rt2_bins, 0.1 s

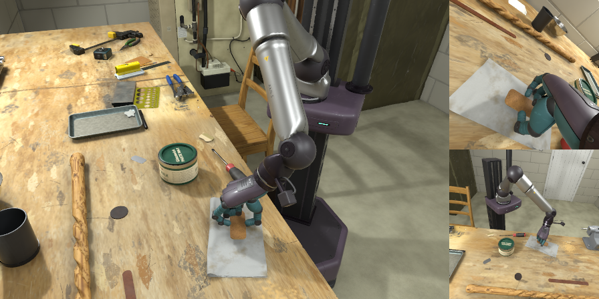R 593 -10 825, -1 0 -100, 41 -91 0, 19, tips 16 23 107, 17 69 108, 6 45 64, -10 42 57, -22 41 52. Camera 1119 196 1439, -74 -34 -57, -42 91 1

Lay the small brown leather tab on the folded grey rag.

0 128 128 125 128 128 128 244 128 128 128 128 128 128 128 128 128 128 128 128 128 128 128
